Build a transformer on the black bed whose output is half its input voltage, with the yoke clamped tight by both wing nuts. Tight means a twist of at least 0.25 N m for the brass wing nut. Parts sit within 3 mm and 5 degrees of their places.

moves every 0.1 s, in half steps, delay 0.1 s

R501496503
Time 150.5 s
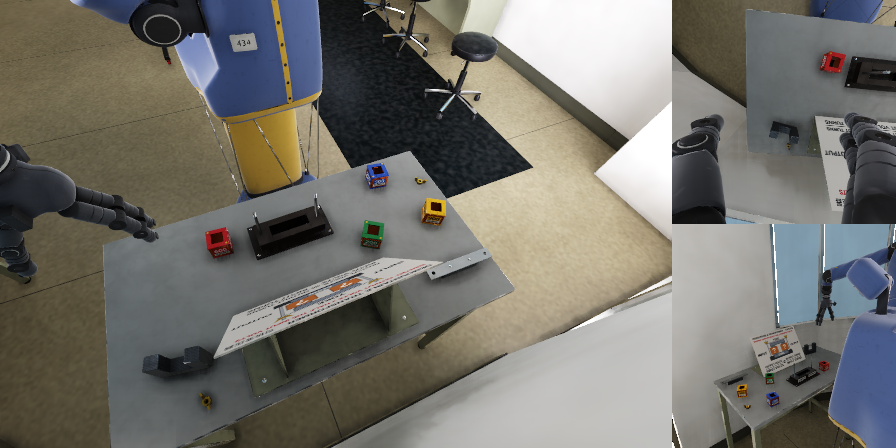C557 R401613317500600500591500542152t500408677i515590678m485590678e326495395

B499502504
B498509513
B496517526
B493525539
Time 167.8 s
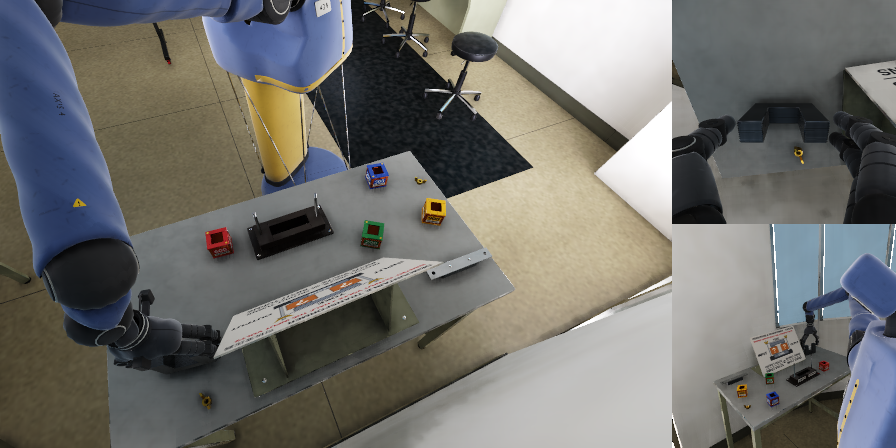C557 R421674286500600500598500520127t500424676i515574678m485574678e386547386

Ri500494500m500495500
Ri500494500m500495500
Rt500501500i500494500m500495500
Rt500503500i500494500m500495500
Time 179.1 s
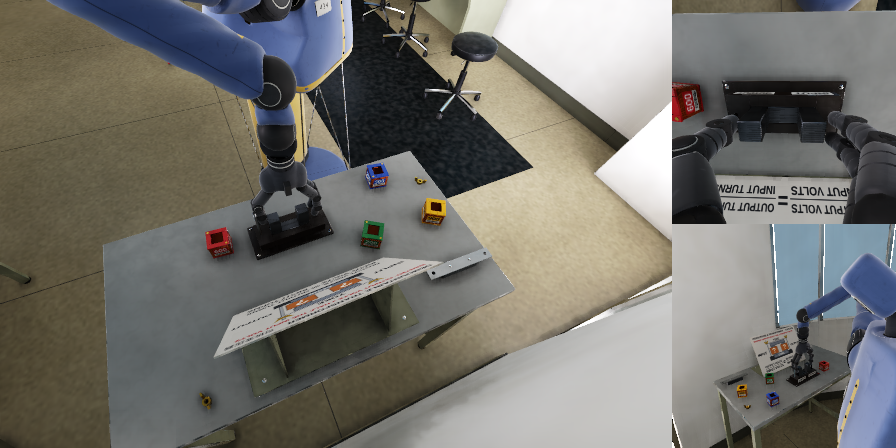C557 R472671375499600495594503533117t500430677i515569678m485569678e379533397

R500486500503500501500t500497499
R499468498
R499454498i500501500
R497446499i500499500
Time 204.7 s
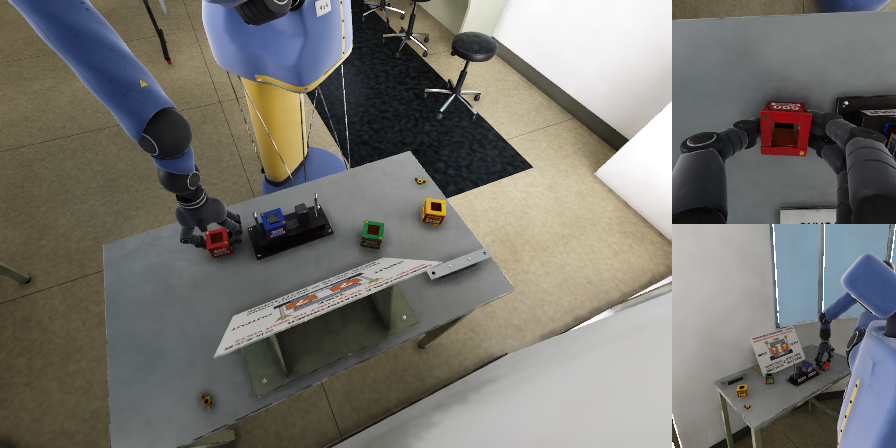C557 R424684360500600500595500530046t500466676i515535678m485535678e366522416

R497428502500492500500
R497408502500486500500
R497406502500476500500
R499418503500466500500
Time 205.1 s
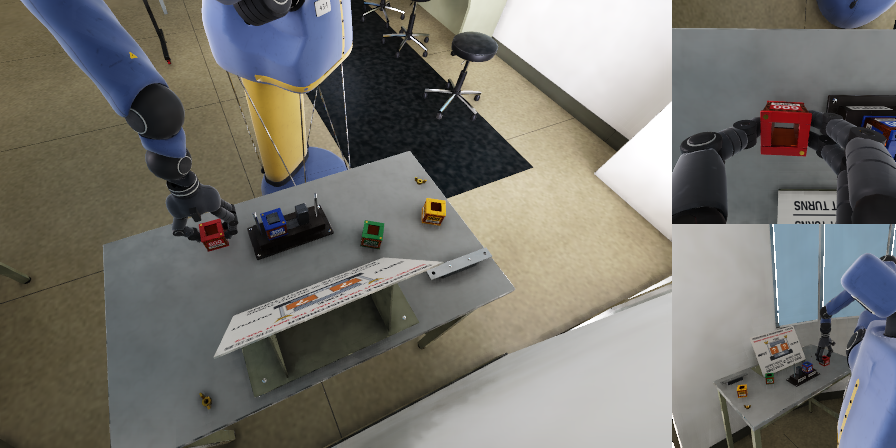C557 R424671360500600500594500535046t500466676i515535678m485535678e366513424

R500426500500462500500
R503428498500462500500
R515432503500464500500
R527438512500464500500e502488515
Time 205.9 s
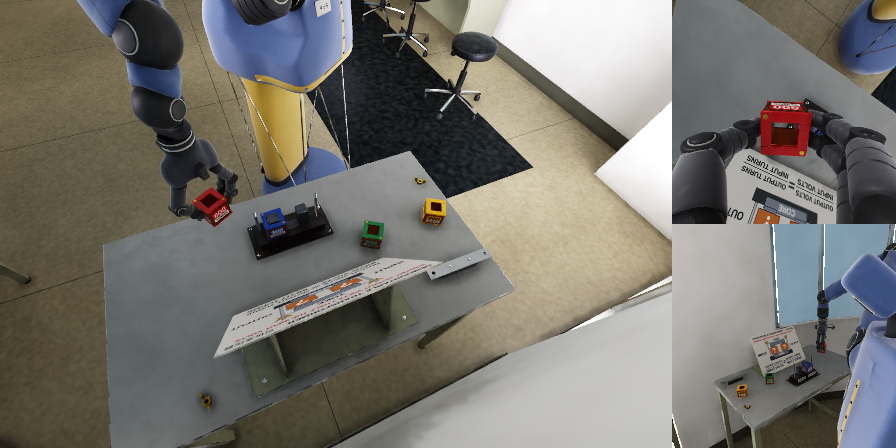C557 R434644363500600499558500582046t500466676i515535678m485535678e370501434

R568490524500462500500e500530463
R565492525500462500500e491542459
R562492525499462498500
R562492525500464500500
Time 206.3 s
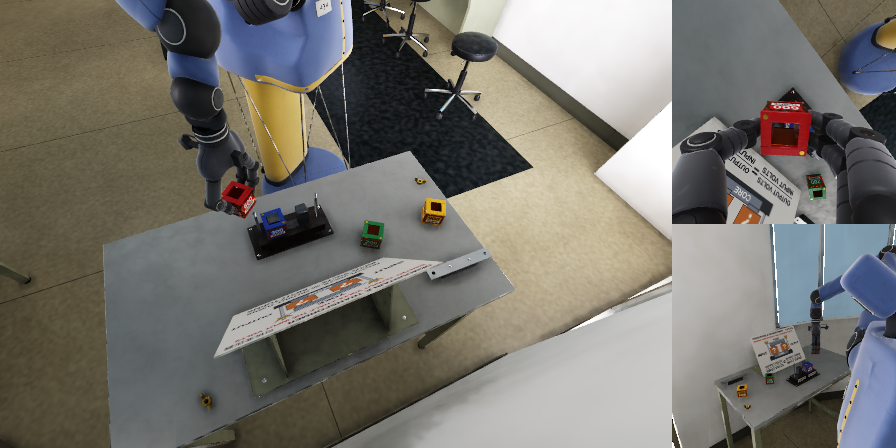C557 R449643368500600500532500595046t500466676i515535678m485535678e371505427

R568492526502464499500
R568492524502462499500
R564490524500462500500
R563490526499464498500
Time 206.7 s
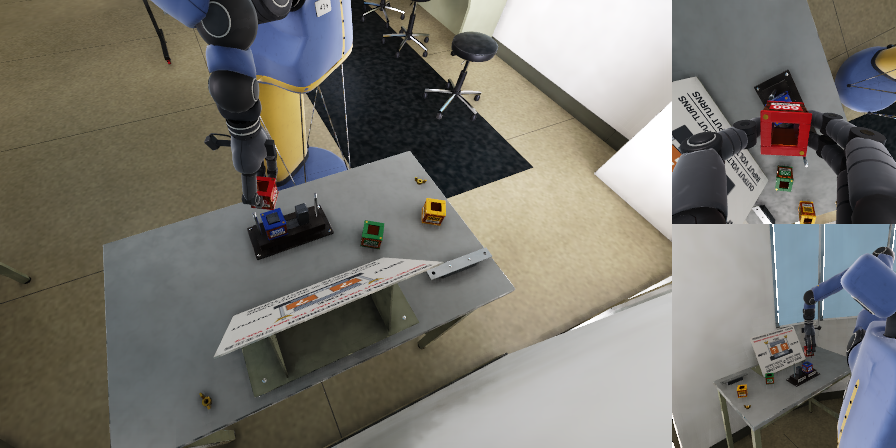C557 R461643372500600500508500600046t500466676i515535678m485535678e377505422

R563494526501464497500
R561502523502462499500
R554524518500464500500
R539546512499466498500
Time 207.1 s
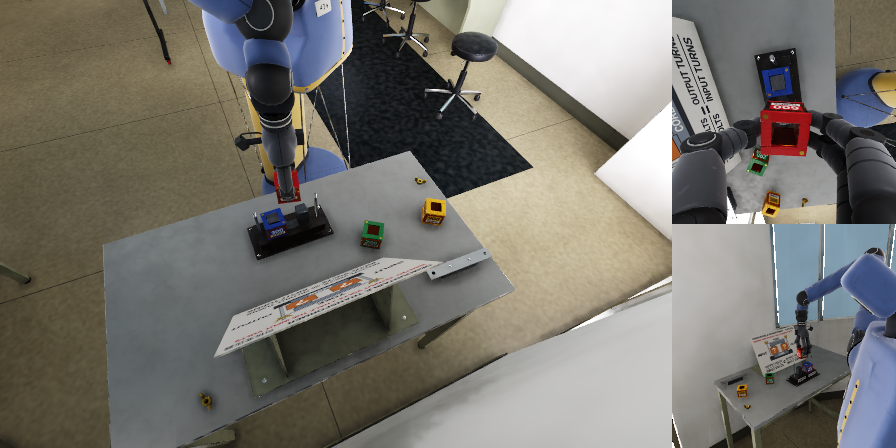C557 R475643377499600500479500598046t500466676i515535678m485535678e385505414

R521556509501478497500
R507552505501490497500
R499536503499496498500e508524477
R497516504
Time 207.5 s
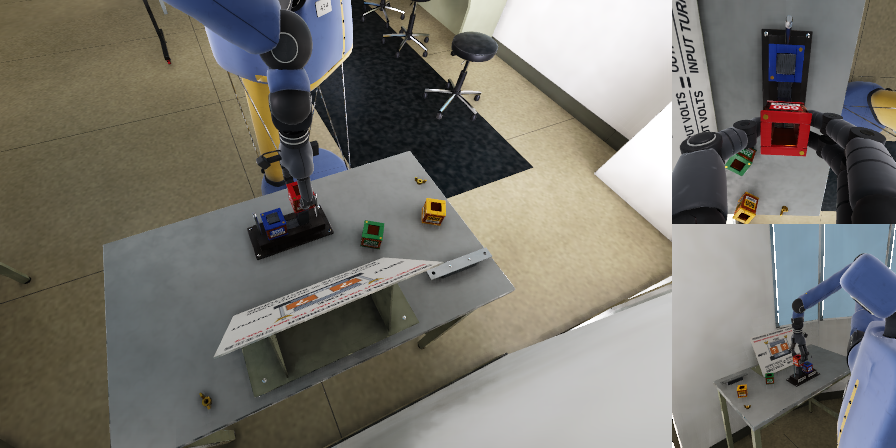C557 R481655378500600500462500593046t500466676i515535678m485535678e390512404

hold
hold
hold
hold
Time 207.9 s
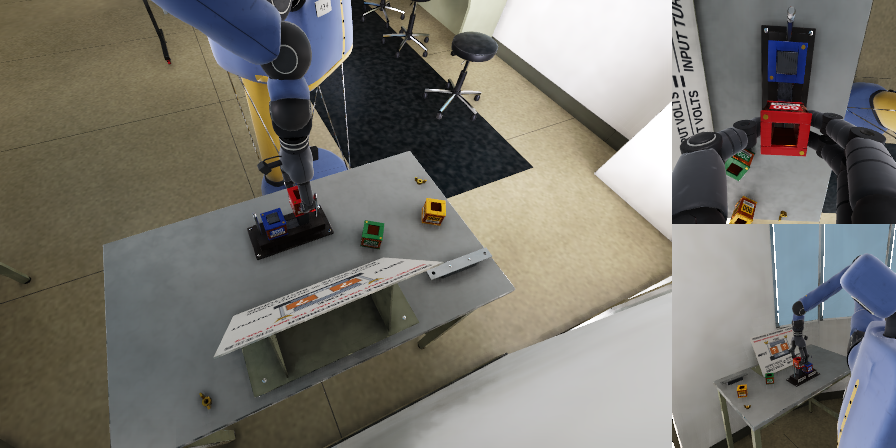C557 R481658378500600500462500592046t500466676i515535678m485535678e391513403

hold
R498496501501500502500
R497496499500498504500
R497498499
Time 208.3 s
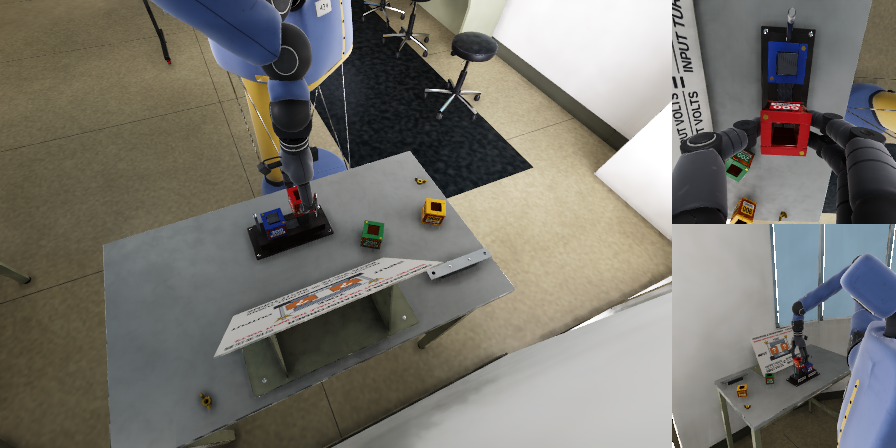C557 R481658378499600500462499592046t500466676i515535678m485535678e391513403

R498502501498498501500
R497504504
R497506504
R499506503
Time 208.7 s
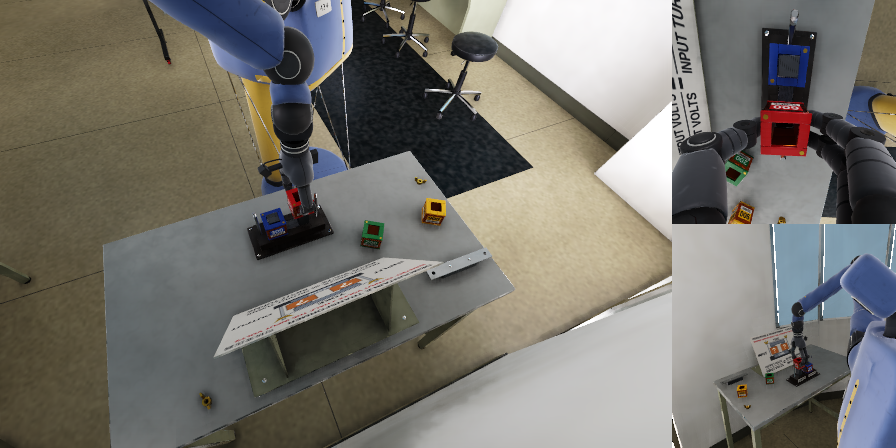C557 R480660377498600500460500592046t500466676i515535678m485535678e393513402

R501506502
R501508502
R499506503
R499504503
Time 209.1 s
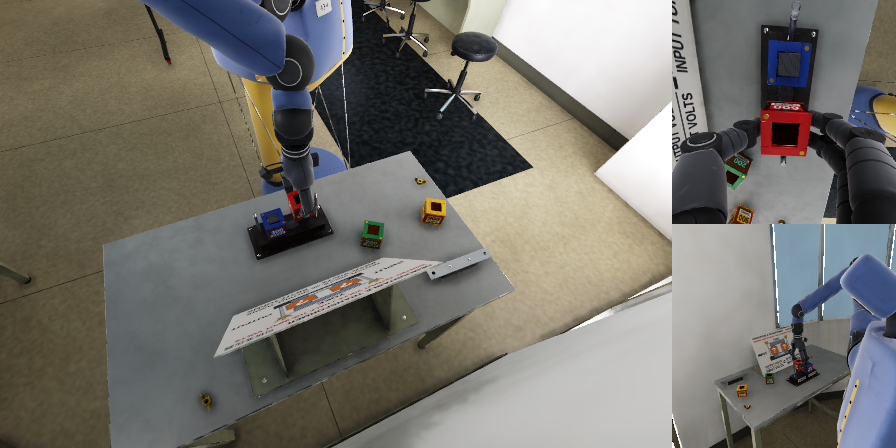C557 R480662377498600500461499592046t500466676i515535678m485535678e393515400

R497504504
R497506504
R499506503
R499506503
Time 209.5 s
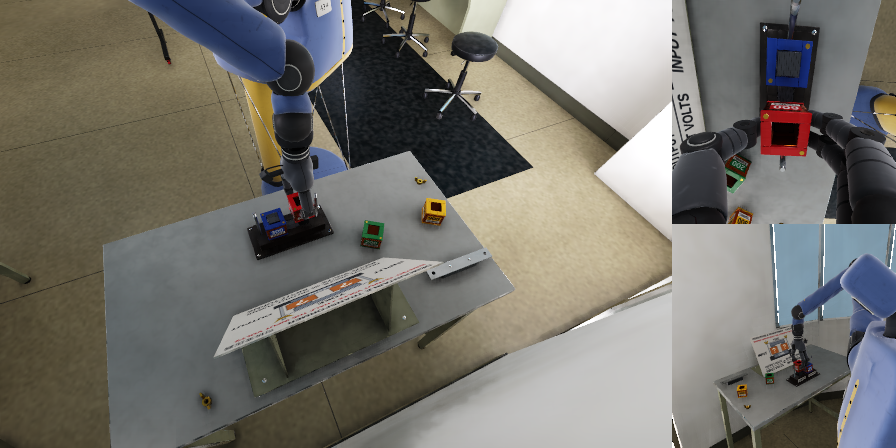C557 R480665378498600500461499592046t500466676i515535678m485535678e393517399

R499506503
R499506503
R498504501
R498504501
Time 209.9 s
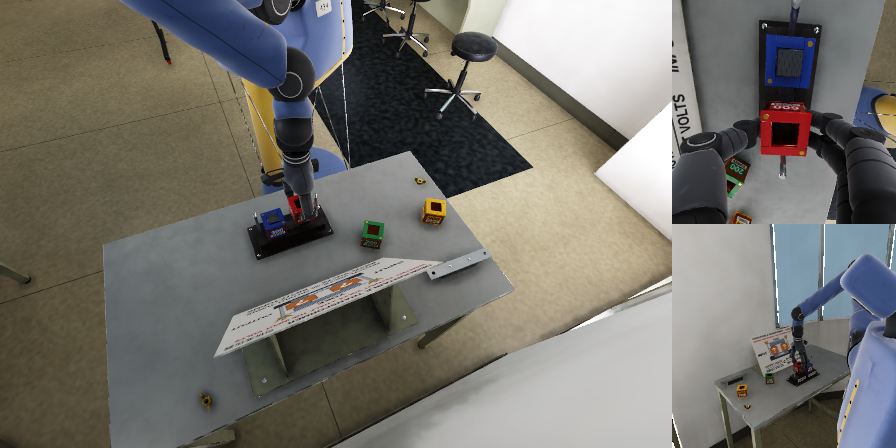C557 R480667377498600500460499592046t500466676i515535678m485535678e394519397

R498506501
R499508503
R497506504
R497506504
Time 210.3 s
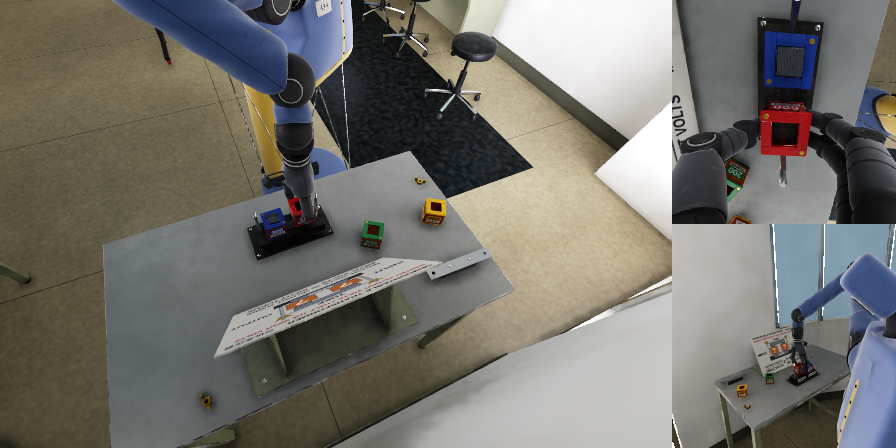C557 R480670377498600500461499592046t500466676i515535678m485535678e394521396

R497504504
R499504503
R499506503
R499506503
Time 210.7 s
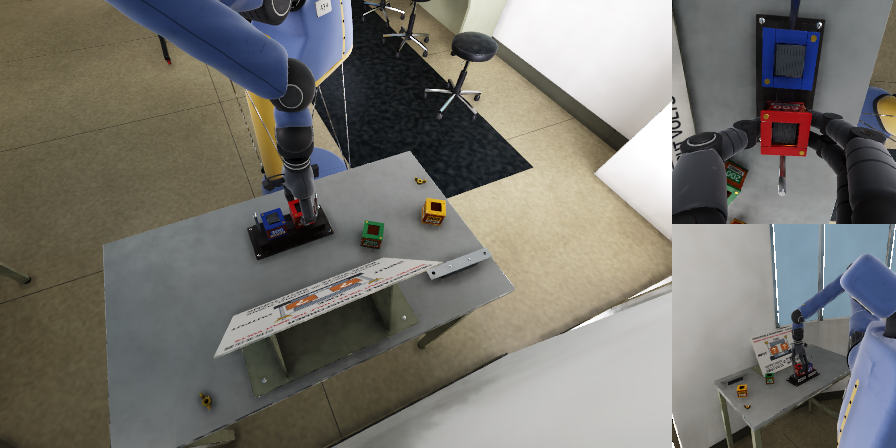C557 R480672378498600500461500592046t500466676i515535678m485535678e394522395

R499506503
R499506503
R499504503
R499504503
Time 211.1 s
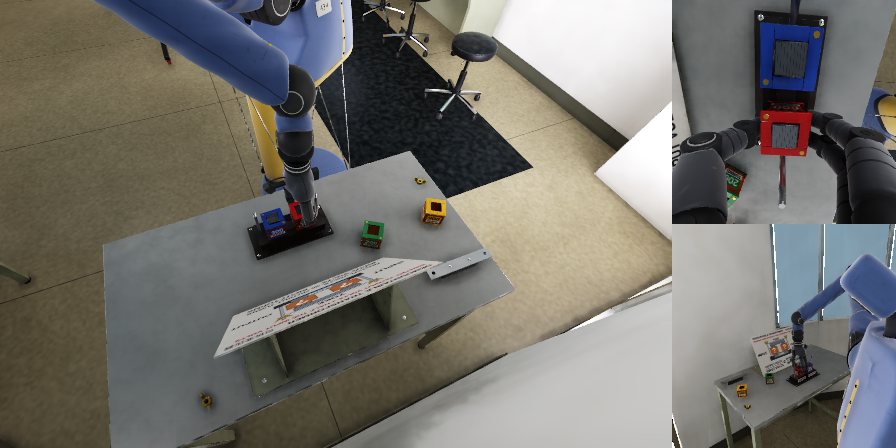C557 R480674378498600500461500592046t500466676i515535678m485535678e395524394

R499506503
R499510503
R498514501
R499496503
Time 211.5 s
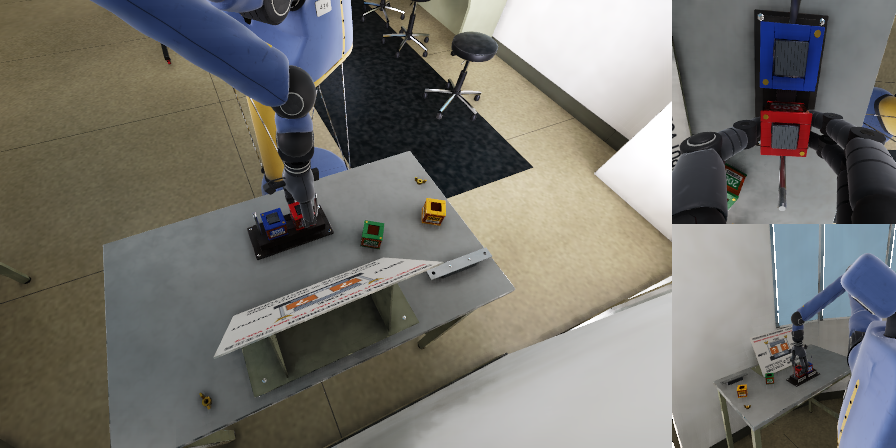C557 R480675378498600500460500592046t500466676i515535678m485535678e395524393

R499494503
hold
R499496503
hold
hold
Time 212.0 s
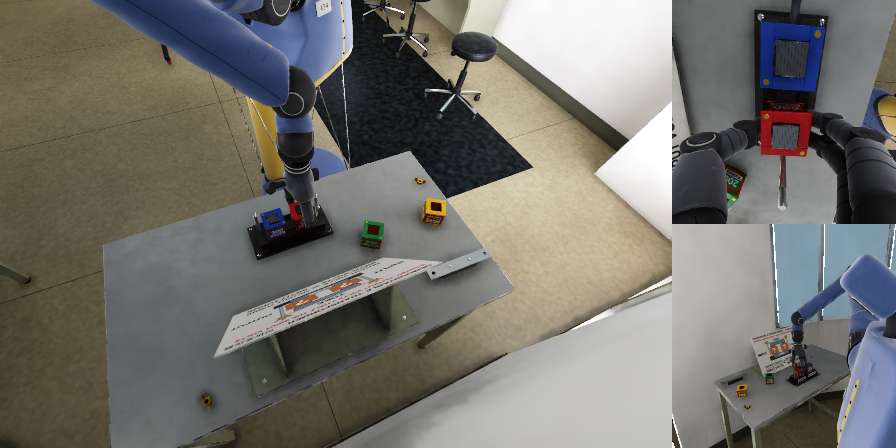C557 R480674378498600500460499592046t500466676i515535678m485535678e395524393

R499494503
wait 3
R499498503t500521494i500483496m500483496
Rt500505499i500496499m500496499
Rt500499500i500501500m500501500
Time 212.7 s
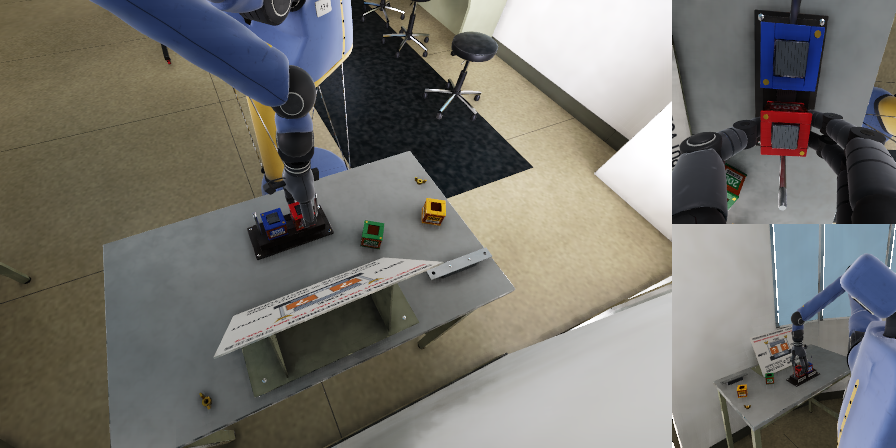C557 R480674378498600500460499592047t500465676i515535678m485535678e394524393

Rt500498500i500502500m500502500
Rt500497500i500503500m500503500
Rt500495500i500505500m500505500
Rt500490500i500508500m500508500
Rt500492500i500506500m500506500
hold
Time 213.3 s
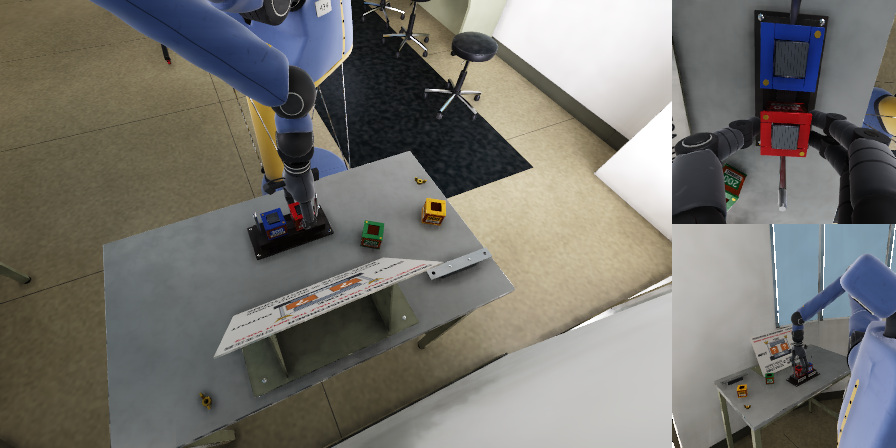C557 R480675378498600500460500592063t500457676i515543678m485543678e394524393

hold
R499496503
R499494503
R499488503
R499474503
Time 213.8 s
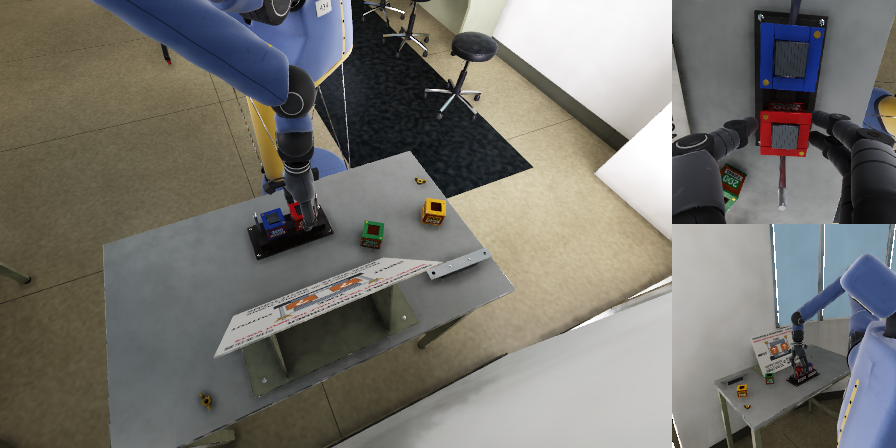C557 R480674378498600500460500592068t500454676i515544678m485544678e394524393

R499454503
R497428504
R499408503
R505404502
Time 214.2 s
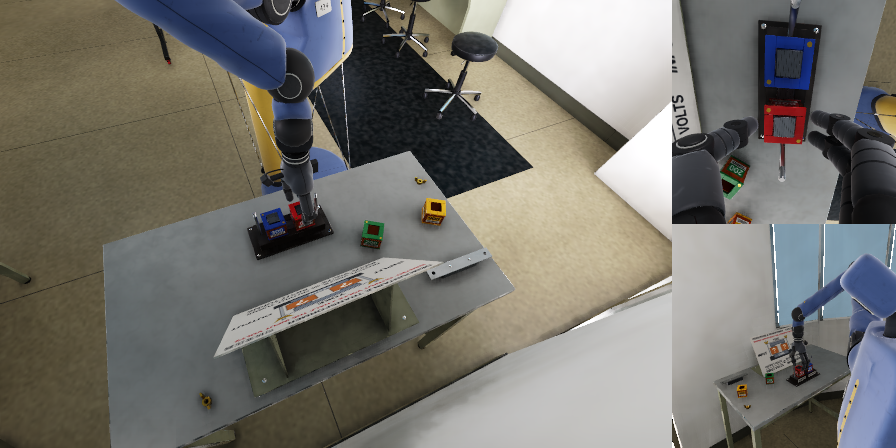C557 R480665378498600499460500592068t500454676i515544678m485544678e392518399

R520418495501502502500e510460526
R552448487e540480494
R578480484e557510459
R586504482e562532442
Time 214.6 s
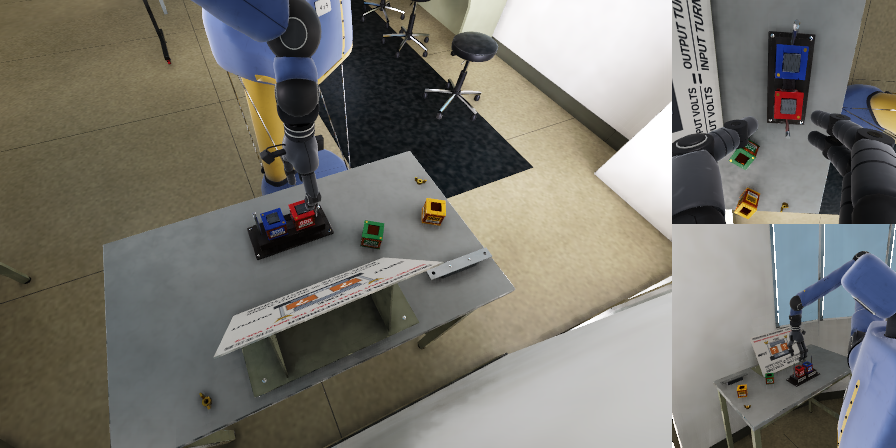C557 R485648376498600499461500592068t500454676i515545678m485545678e395509404

R584514482499502498500e566528447
R583516485e574518456
R583514485499502498500e581510464
R585514484e583510467
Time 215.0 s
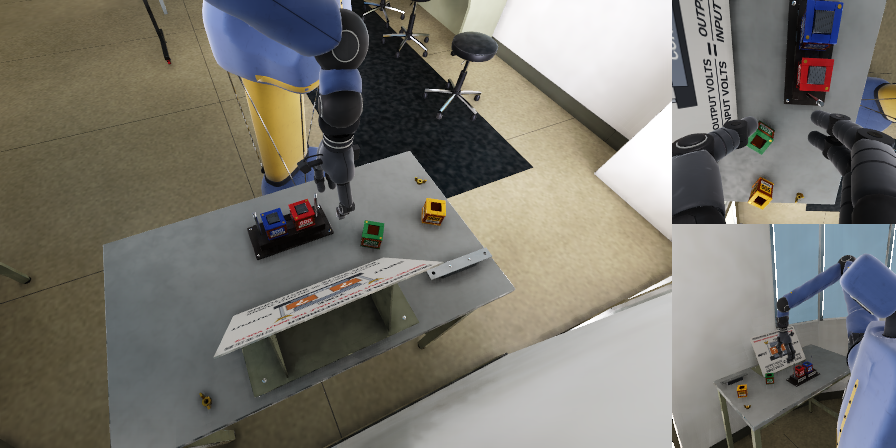C557 R504651371497600500462499592068t500454676i515545678m485545678e412512394

R589514482e587508472
R592514480500502496500e590506477
R591516483e585514475
R590518484e578528472
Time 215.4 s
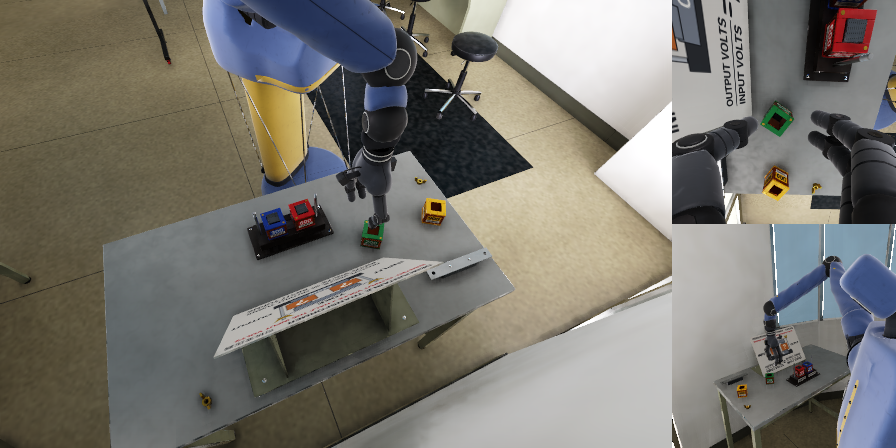C557 R526655366498600500463499593068t500454676i515545678m485545678e438513387

R592520480498502497500e587528476
R599520476e599522484
R605518478
R605516482498502497500
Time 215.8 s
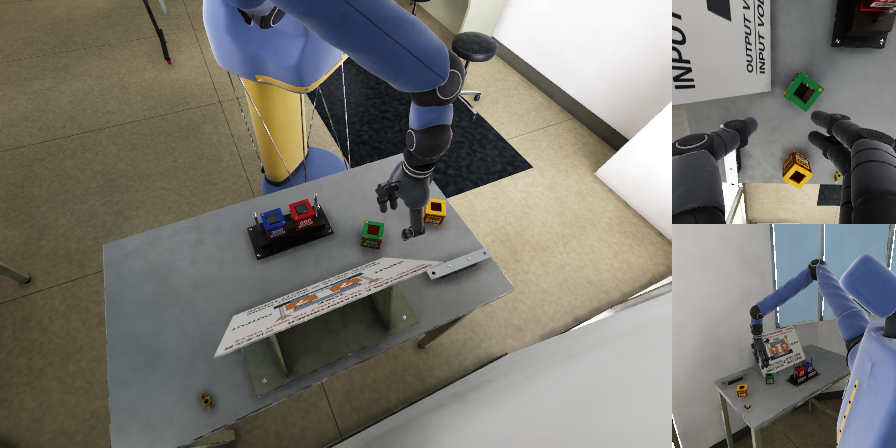C557 R545660362498600500464499593068t500454676i515545678m485545678e454516384

R602512482e584544482
R597514477e580552483
R591522474499502498500e586544493
R586530477e590538500
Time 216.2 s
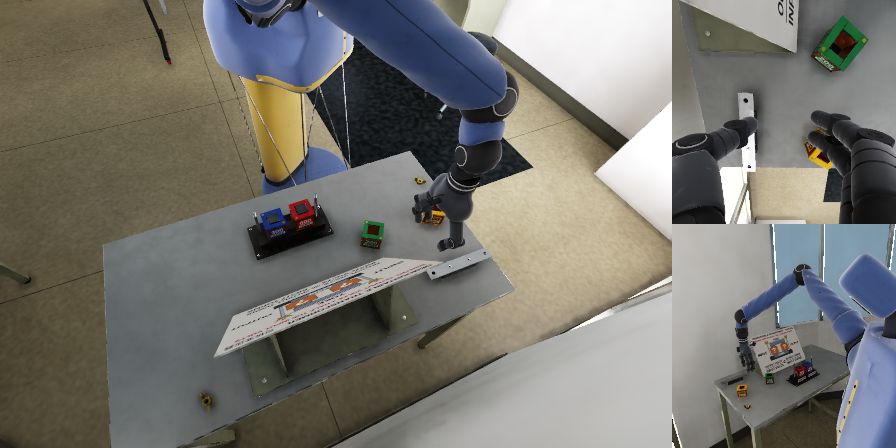C557 R567664357498600500465499594068t500454676i515545678m485545678e474522382

R561542486
R533552493498500497500
R511542496
R502524499
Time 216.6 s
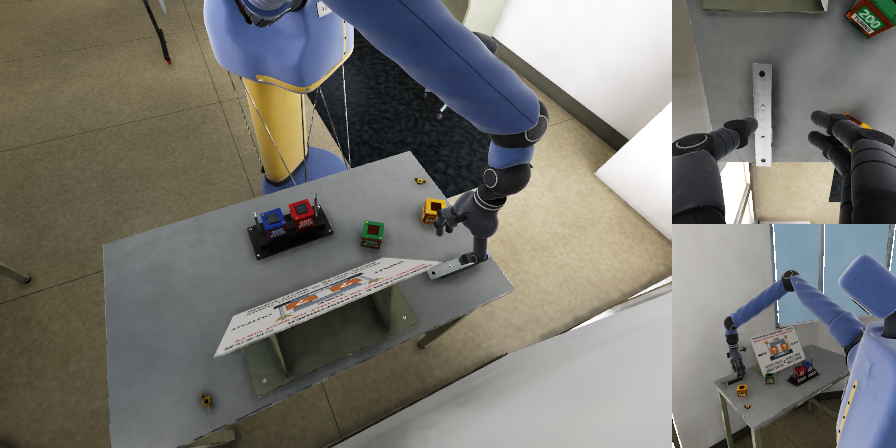C557 R581675353498600500466499594068t500454676i515545678m485545678e491531381

R499508503
hold
hold
hold
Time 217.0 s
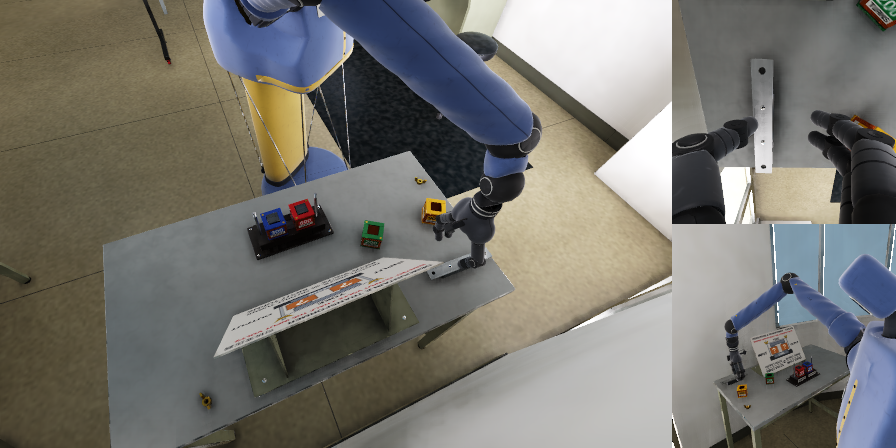C557 R582678353499600500466500594068t500454676i515545678m485545678e491532381

hold
hold
hold
R498496501
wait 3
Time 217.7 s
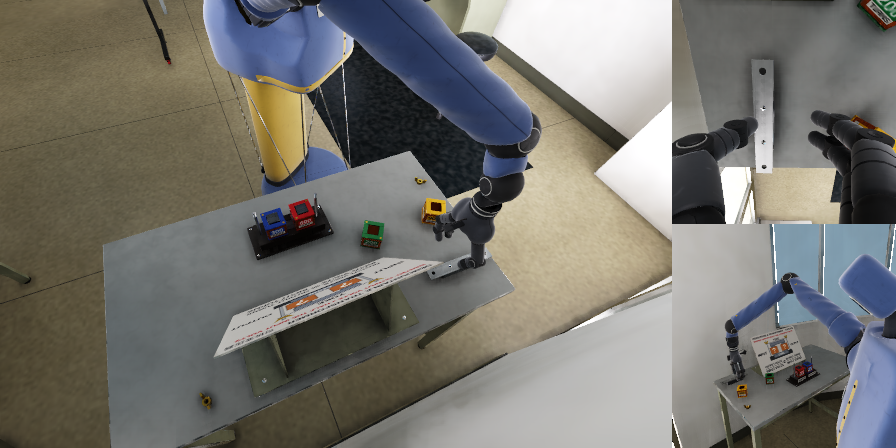C557 R582678353500600500466500594068t500454676i515545678m485545678e490532381

R508496491t500505500i500495500m500495500
R518498479
R525508472500498500500i500495500
R526520474502496499500t500502500i500498500
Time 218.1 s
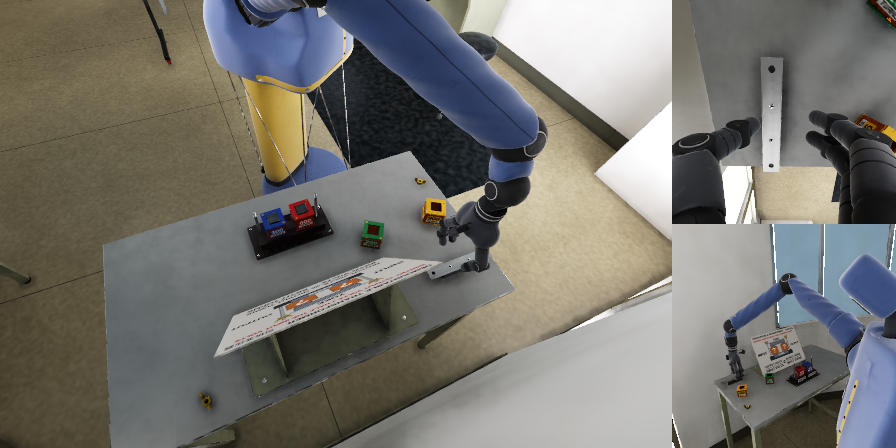C557 R584678349499600500466500594061t500458676i515541678m485541678e493532381

R519530485t500509499i500493499m500493499
R507534496499500498500t500503500i500498500m500498500
R501526502t500508499i500493499m500494499
R499516503t500496501i500502501m500502501
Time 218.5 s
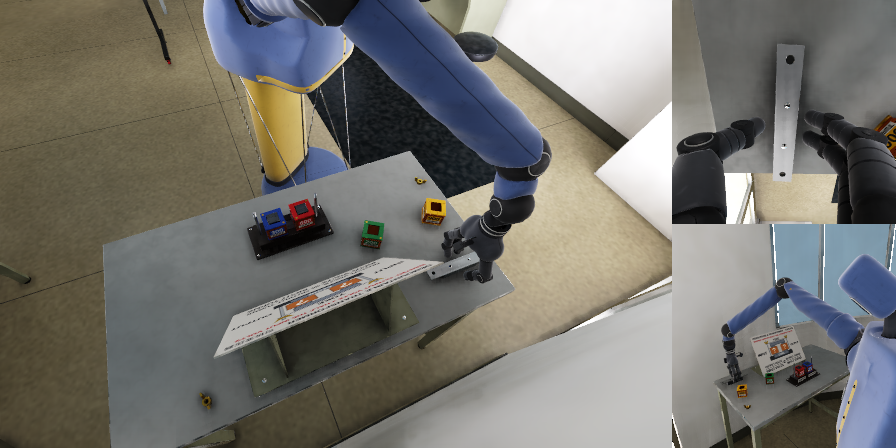C557 R588685346500600501465499594051t500463676i515537678m485537677e498538381

Rt500496501
R499498503
Ri500502500
hold
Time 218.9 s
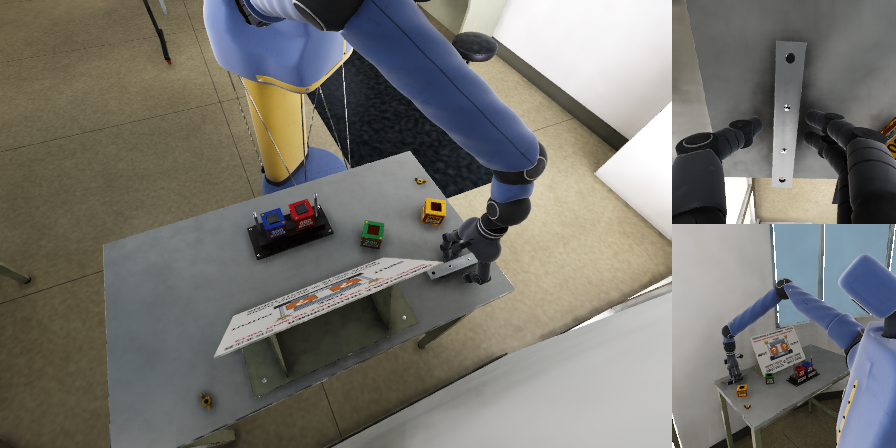C557 R588687346500600501465500594056t500460677i515538678m485538678e499539380

hold
Rt500505500i500495500m500495500
hold
Rt500505500i500495500m500495500
Rt500505500i500495500m500494500
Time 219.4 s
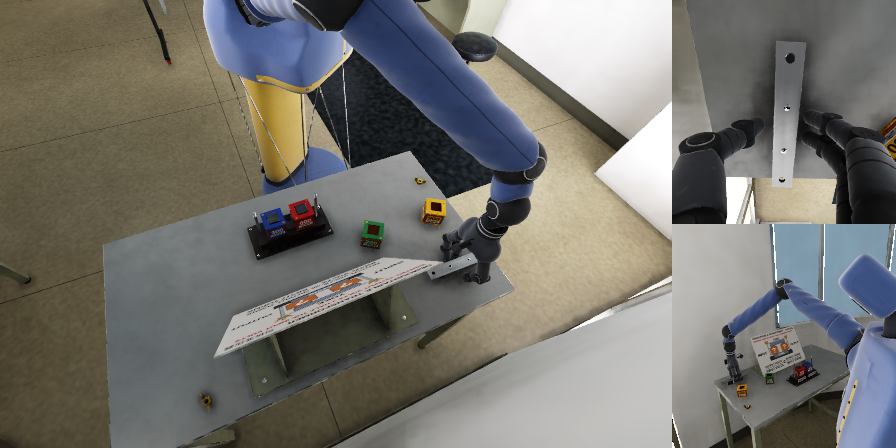C557 R588687346500600500465500594048t500464677i515535678m485534678e499539380

Rt500505500i500495500m500495500
Rt500505500i500495500m500495500
Rt500505500i500495500m500494500
Rt500505500i500495500m500495500
